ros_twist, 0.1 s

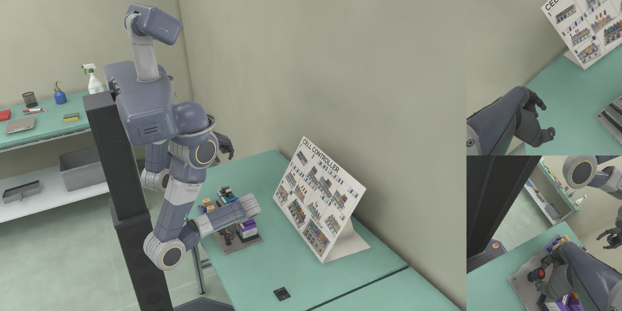R 190 -47 48, 7 13 -99, -35 93 10, 13, tips 14 27 124, 15 63 125, 6 45 63, -10 43 56, -22 42 51. L 330 322 145, 0 0 -100, -100 8 0, 24, tips 15 -19 124, 15 -73 125, 7 -43 74, -10 -40 66, -21 -39 59. Base. Camera -127 -1103 986, 29 82 -49, 92 -38 -9

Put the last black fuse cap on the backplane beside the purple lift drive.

right_twist: {linear: {x: 0.000, y: 0.000, z: 0.000}, angular: {x: 0.00, y: 0.00, z: 0.00}}
right_gripper: {position: 0.017}
right_thumb: {thumb_x: 0.003, thumb_y: -0.018, thumb_z: 0.001}
right_index: {index_x: 0.000, index_y: 0.013, index_z: 0.000}
right_middle: {middle_x: 0.000, middle_y: 0.000, middle_z: 0.000}
right_ring: {ring_x: 0.000, ring_y: 0.000, ring_z: 0.000}
right_little: {little_x: 0.000, little_y: 0.000, little_z: 0.000}
left_twist: {linear: {x: 0.000, y: 0.000, z: 0.000}, angular: {x: 0.00, y: 0.00, z: 0.00}}
left_gripper: {position: 0.024}
left_thumb: {thumb_x: 0.000, thumb_y: 0.000, thumb_z: 0.000}
left_index: {index_x: 0.000, index_y: 0.000, index_z: 0.000}
left_middle: {middle_x: 0.000, middle_y: 0.000, middle_z: 0.000}
left_ring: {ring_x: 0.000, ring_y: 0.000, ring_z: 0.000}
left_little: {little_x: 0.000, little_y: 0.000, little_z: 0.000}
cmd_vel: {linear: {x: 0.000, y: 0.000}, angular: {z: 0.00}}
